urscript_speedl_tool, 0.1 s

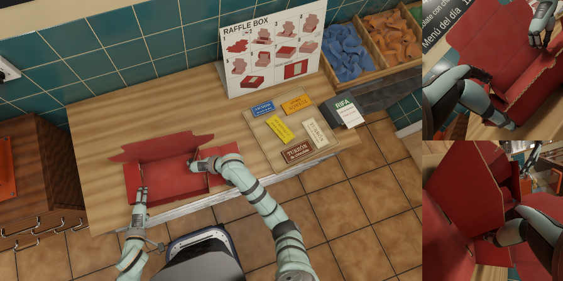R -59 970 216, -23 86 46, -96 -14 -23, 0, tips 15 36 104, 17 46 105, 3 41 104. L -220 916 62, -3 87 49, 6 49 -87, 81, tips 12 11 103, 18 -90 104, 4 -90 105. Base. Camera 1010, 0 95 30, 100 -1 0

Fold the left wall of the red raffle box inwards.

speedl(in_tool([0.000, 0.000, 0.000, 0.00, 0.00, 0.00]), a=5) # right
rq_move(255) # right
set_thumb([0.000, 0.000, 0.000]) # right
set_index([0.000, 0.000, 0.000]) # right
set_middle([0.000, 0.000, 0.000]) # right
speedl(in_tool([0.000, 0.000, 0.000, 0.00, 0.00, 0.00]), a=5) # left
rq_move(0) # left
set_thumb([0.000, 0.000, 0.000]) # left
set_index([0.000, 0.000, 0.000]) # left
set_middle([0.000, 0.000, 0.000]) # left
set_base([0.000, 0.000, 0.00])
